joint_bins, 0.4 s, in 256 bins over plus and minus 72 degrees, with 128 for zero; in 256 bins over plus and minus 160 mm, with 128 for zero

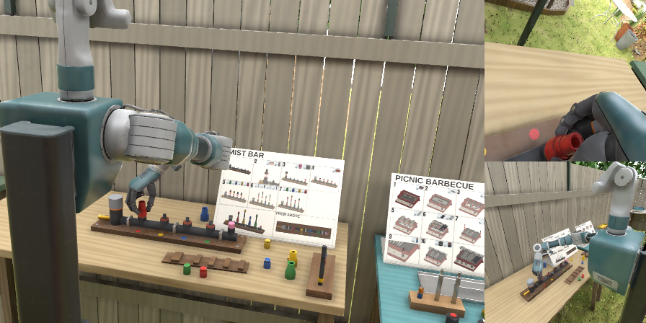R joints 70 12 -89 58 113 -77 -94, 525 64 84, 0 0 -100, -67 74 0, 23, tips 15 28 124, 24 65 125, 7 66 125, -10 42 56, -21 41 52. Torso joints 819. Base. Camera -869 -568 745, 93 20 -30, 22 -97 5

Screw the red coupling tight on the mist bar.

126 138 129 144 122 147 158 22 128 128 128 128 128 128 128 128 128 128 128 128 127 129 127 128 128 128 128
